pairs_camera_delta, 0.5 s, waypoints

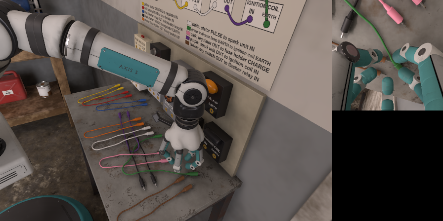R 45 151 624, -5 81 59, 100 5 3, 33, tips 0 -25 145, 24 -8 145, 14 20 145, -15 20 145, -23 -7 145. Base. Camera 553, 5 -80 -59

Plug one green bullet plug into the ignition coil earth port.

position x=+19 y=+30 z=+17 rotation rx=+0.8 ry=-5.4 rz=-4.0 grip=+2 thumb thumb_x=+0 thumb_y=+0 thumb_z=+1 index index_x=+1 index_y=+0 index_z=+2 middle middle_x=+1 middle_y=+1 middle_z=+2 ring ring_x=-1 ring_y=+1 ring_z=+2 little little_x=-1 little_y=+0 little_z=+2
